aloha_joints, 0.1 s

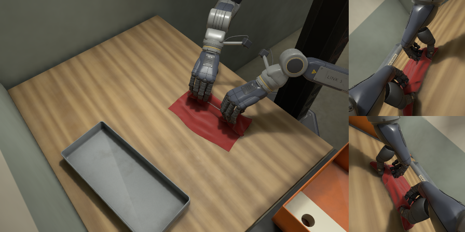R joints 36 27 -66 103 22 -64 -2, 506 -40 851, 22 3 -98, 77 61 19, 17, tips 18 32 123, 20 68 126, 4 61 124, -12 59 122, -28 61 109. L joints 50 44 -93 109 15 -63 31, 493 78 848, 21 2 -98, -88 43 -18, 24, tips 20 -27 124, 20 -70 127, 4 -61 124, -12 -58 122, -28 -60 110. Torso joints 554. Base. Camera 927 405 1574, -32 -49 -81, -80 60 -5
[0.878, 0.762, -1.623, 1.901, 0.268, -1.098, 0.548, 0.25, 0.020, -0.027, 0.124, 0.020, -0.070, 0.127, 0.004, -0.061, 0.124, -0.012, -0.058, 0.122, -0.028, -0.060, 0.110, 0.630, 0.467, -1.144, 1.797, 0.375, -1.123, -0.043, 0.18, 0.018, 0.032, 0.123, 0.020, 0.068, 0.126, 0.004, 0.061, 0.124, -0.012, 0.059, 0.122, -0.028, 0.061, 0.109, 0.554, 0.000, 0.000, 0.000]

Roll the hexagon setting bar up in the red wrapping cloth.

[0.790, 0.841, -1.506, 1.853, 0.477, -1.193, 0.516, 0.03, 0.016, -0.039, 0.121, 0.020, -0.055, 0.124, 0.004, -0.059, 0.124, -0.012, -0.058, 0.122, -0.028, -0.059, 0.110, 0.539, 0.592, -1.075, 1.736, 0.500, -1.250, 0.020, 0.11, 0.016, 0.035, 0.123, 0.020, 0.059, 0.124, 0.004, 0.061, 0.125, -0.012, 0.058, 0.122, -0.028, 0.060, 0.109, 0.554, 0.000, 0.000, 0.000]
